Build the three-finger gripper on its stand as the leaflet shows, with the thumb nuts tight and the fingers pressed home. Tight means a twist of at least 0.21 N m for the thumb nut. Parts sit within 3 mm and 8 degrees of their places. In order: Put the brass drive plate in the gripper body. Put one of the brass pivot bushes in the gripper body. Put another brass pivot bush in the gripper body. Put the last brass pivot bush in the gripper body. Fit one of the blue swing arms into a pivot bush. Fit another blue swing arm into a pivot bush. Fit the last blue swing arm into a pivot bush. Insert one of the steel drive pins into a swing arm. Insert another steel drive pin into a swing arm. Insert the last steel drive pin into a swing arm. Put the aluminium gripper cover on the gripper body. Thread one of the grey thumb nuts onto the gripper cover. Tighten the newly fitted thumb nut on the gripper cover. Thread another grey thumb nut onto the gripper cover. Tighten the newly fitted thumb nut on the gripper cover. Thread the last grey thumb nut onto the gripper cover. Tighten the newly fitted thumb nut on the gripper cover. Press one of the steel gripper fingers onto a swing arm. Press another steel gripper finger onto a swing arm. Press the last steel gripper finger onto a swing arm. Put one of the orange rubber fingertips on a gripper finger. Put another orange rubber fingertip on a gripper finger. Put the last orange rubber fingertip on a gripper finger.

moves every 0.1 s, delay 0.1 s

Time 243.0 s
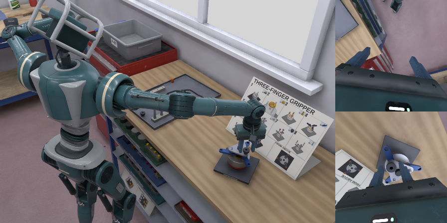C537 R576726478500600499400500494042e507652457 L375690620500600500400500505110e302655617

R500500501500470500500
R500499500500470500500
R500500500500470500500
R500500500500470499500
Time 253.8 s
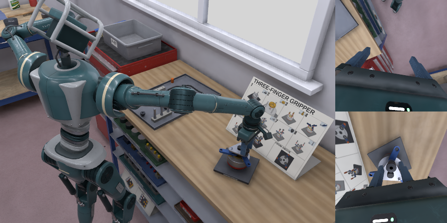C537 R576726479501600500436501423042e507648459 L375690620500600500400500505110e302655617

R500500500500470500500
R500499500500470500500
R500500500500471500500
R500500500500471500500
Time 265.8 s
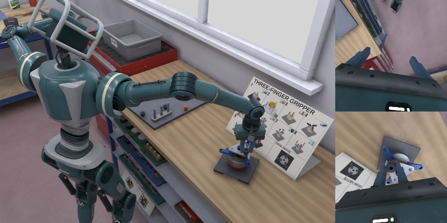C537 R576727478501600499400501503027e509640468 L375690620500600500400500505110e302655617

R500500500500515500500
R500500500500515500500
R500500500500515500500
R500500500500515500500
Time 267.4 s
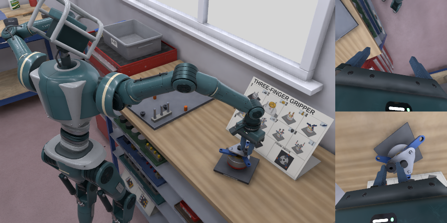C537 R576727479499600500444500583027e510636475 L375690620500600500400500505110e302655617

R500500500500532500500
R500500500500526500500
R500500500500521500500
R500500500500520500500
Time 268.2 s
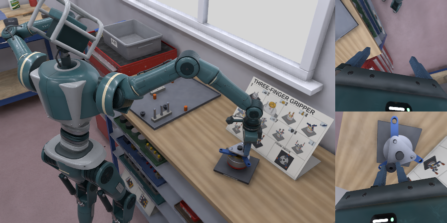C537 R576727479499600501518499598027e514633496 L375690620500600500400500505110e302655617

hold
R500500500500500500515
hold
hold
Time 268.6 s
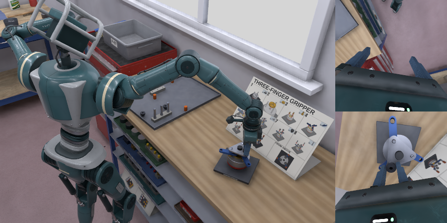C537 R576727479499600501519499598033e515633496 L375690620500600500400500505110e302655617

hold
hold
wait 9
R500500500500495500500
R500500500500483500500
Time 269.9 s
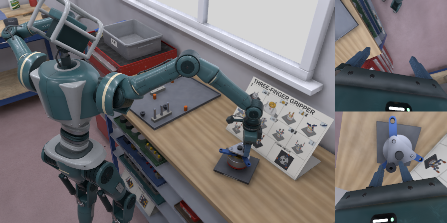C537 R576727479499600501518499598042e515633496 L375690620500600500400500505110e302655617

R500500500500474500500
R500500500500471500500
R500500500500470500500
R500500500500470500500
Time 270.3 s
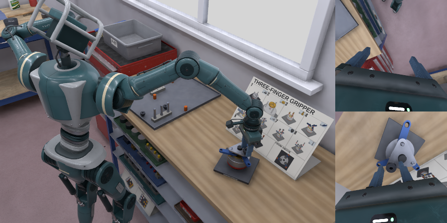C537 R576727479499600501479499598042e514633493 L375690620500600500400500505110e302655617

R500500500500470500500
R500500500500470500500
R500500500500470500500
R500500500500470499500
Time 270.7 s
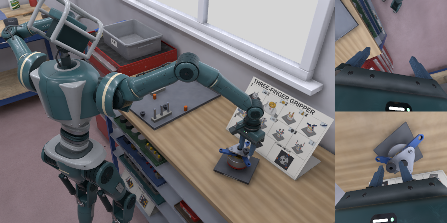C537 R576727479498600500437499578042e513633488 L375690620500600500400500505110e302655617

R500500500500470499500
R500500500499470500500
R500500500499470500500
R500500500500471500500
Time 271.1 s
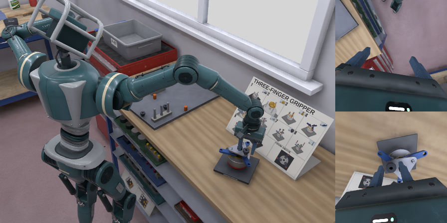C537 R576727478499600499411500546042e512633484 L375690620500600500400500505110e302655617

R500500500500471500500
R500500500500470500500
R499501500500470500500
R500500499500470500500
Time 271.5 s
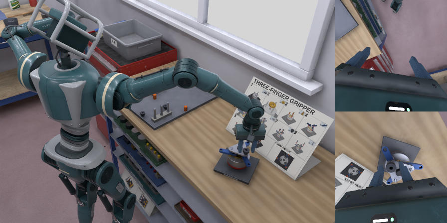C537 R576727479500600499400500502042e511634480 L375690620500600500400500505110e302655617

R500500499499470500500
R500500500499470500500
R500500501500470500500
R500500501500470500500
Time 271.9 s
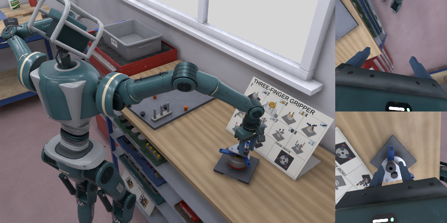C537 R576727478501600498413500451042e511636476 L375690620500600500400500505110e302655617

R500500500500471500500
R500500500500471500500
R500500500500470500500
R500500500500470500500
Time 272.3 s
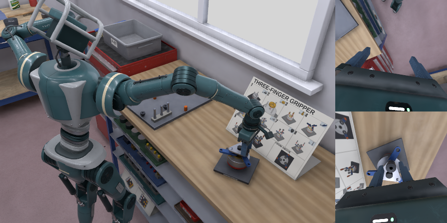C537 R576727479501600499438500421042e510637472 L375690620500600500400500505110e302655617

R500500500500470500500
R500500500500475500500
R500500500500487500500
hold
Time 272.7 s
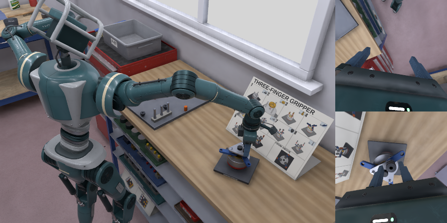C537 R576727479502600499478500402042e509639469 L375690620500600500400500505110e302655617

hold
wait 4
R500500499500500500496
hold
R500500500500500499496
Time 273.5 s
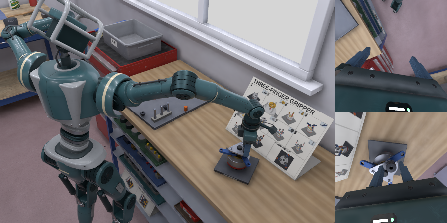C537 R576727479502600499481500402039e509639469 L375690620500600500400500505110e302655617

hold
R500500500500500500496
hold
R500500500500500500496
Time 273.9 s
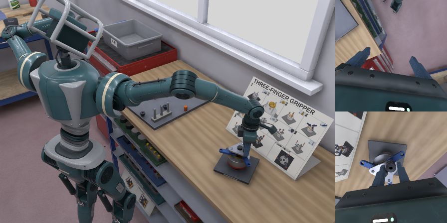C537 R576727479502600499481500402031e509639469 L375690620500600500400500505110e302655617

R500500500
R500500500500500500496
hold
hold
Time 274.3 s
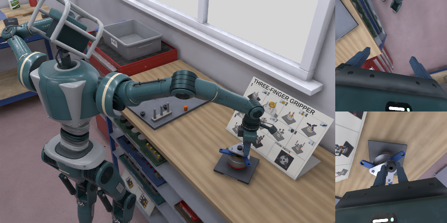C537 R576727479502600500481500402027e509639469 L375690620500600500400500505110e302655617

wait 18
R500500499500506500500
R500500499500522500500
R500500500500534500500
R500500500500538501500
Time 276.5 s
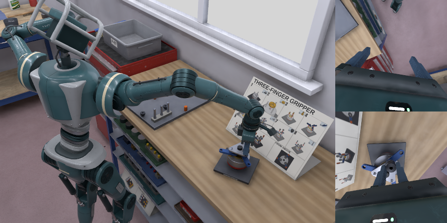C537 R576727479502600499466500406027e509638470 L375690620500600500400500505110e302655617

R500500500500539501500
R500500500500539500500
R500500500500539500500
R500500500500538500500
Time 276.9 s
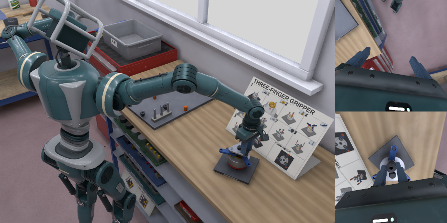C537 R576727479501600499415500447027e510636474 L375690620500600500400500505110e302655617

R500500499500538500500
R500500500500539500500
R500500500500539500500
R500500500500539500500
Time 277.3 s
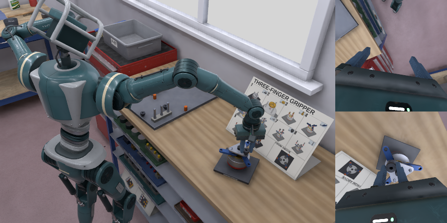C537 R576727479500600499400500504027e511634479 L375690620500600500400500505110e302655617

R500500500500539500500
R500500500500538500500
R500500500500538500500
R500500500500539500500
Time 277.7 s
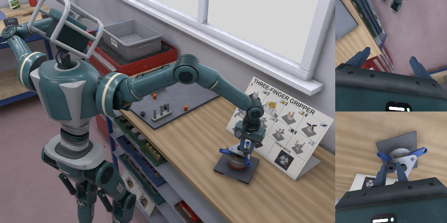C537 R576727479499600499420500560027e512633485 L375690620500600500400500505110e302655617

R500500500501539500500
R500500500501538500500
R500500500500538501500
R500500500500539501500
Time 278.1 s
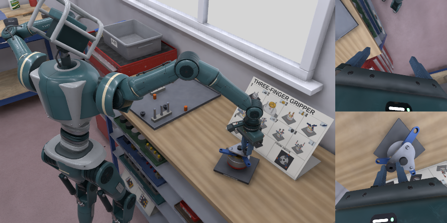C537 R576727479499600500460500592027e513633491 L375690620500600500400500505110e302655617

R500500500500539500500
R500500500500532500500
R500500500500517500500
hold
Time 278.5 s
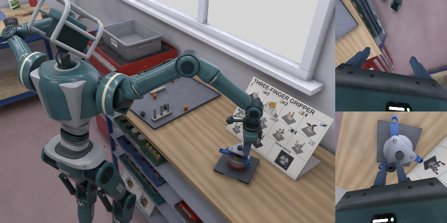C537 R576727479499600501518499598027e515634497 L375690620500600500400500505110e302655617

hold
R500500500500500500515
hold
hold
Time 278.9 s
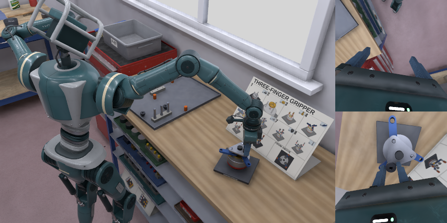C537 R576727479499600501520499598035e515634497 L375690620500600500400500505110e302655617

hold
hold
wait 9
R500500500500495500500
R500500500500483500500
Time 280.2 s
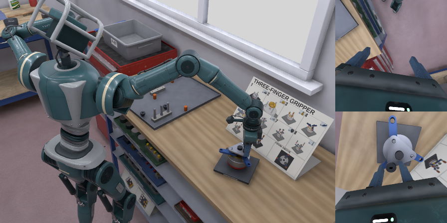C537 R576727479499600501519499598042e515634497 L375690620500600500400500505110e302655617

R500500500500474500500
R500500500500471500500
R500500500500470500500
R500500500500470500500
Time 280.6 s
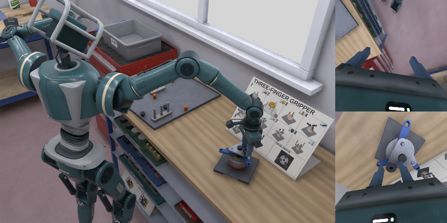C537 R576727479499600500480499598042e514633494 L375690620500600500400500505110e302655617

R500500500500470500500
R499500500500470500500
R499500500500470500500
R500500500500470499500
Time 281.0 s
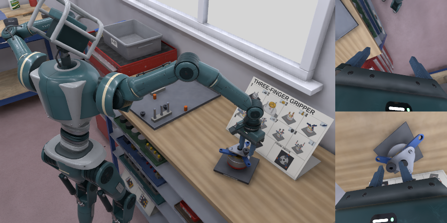C537 R576727479499600500438499578042e513633489 L375690620500600500400500505110e302655617

R500500500499470499500
R500500500499470500500
R500500500500470500500
R500500500500471500500
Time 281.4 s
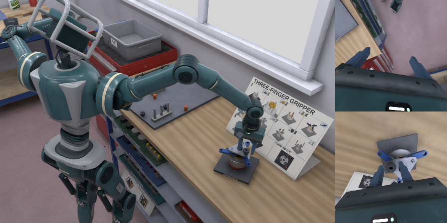C537 R576727479500600499409500541042e512633485 L375690620500600500400500505110e302655617

R500500500500471500500
R500500500500470500500
R500501500500470500500
R500501500500470500500
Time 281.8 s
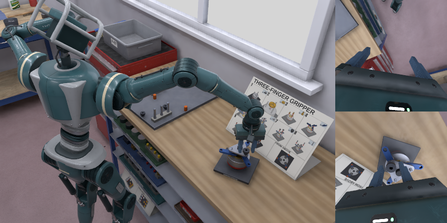C537 R576727478500600499400500496042e511634480 L375690620500600500400500505110e302655617

R500500500499470500500
R500499500499470500500
R500500500500470500500
R500500500500470500500
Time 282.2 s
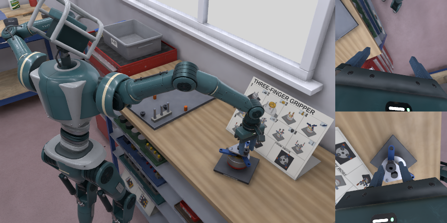C537 R576727479501600498412500452042e511635476 L375690620500600500400500505110e302655617

R500500500500470500500
R500500501500471500500
R500500500500471500500
R500500500500470500500
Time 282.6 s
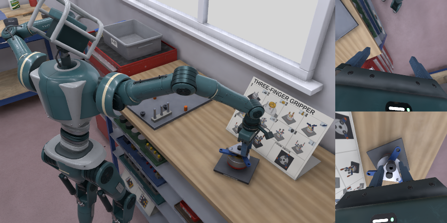C537 R576727479501600499443500418042e510637472 L375690620500600500400500505110e302655617

R500500500500470500500
R500500500500475500500
R500500500500487500500
hold
